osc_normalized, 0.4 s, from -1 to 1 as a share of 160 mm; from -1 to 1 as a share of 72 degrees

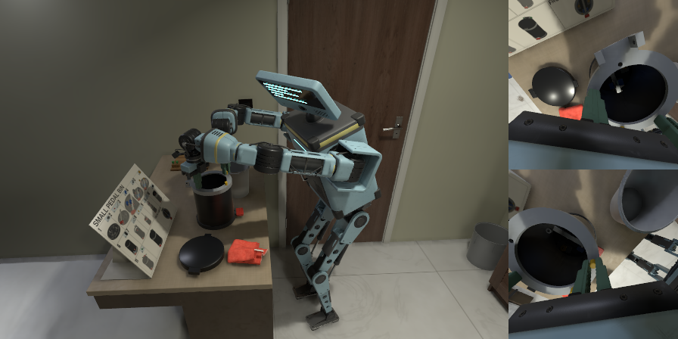R 489 -21 1114, 0 1 -100, -84 -54 0, 10. L 621 55 1112, 0 -1 -100, -77 -64 1, 0. Base. Camera 655 1130 1773, -22 -84 -50, -96 27 -5

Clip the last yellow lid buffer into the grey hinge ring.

[-0.008, 0.003, -0.034, 0.000, 0.000, 0.000, 1.00, 0.000, 0.000, 0.000, 0.000, 0.000, 0.000, 0.99, 0.000, 0.000, 0.000]
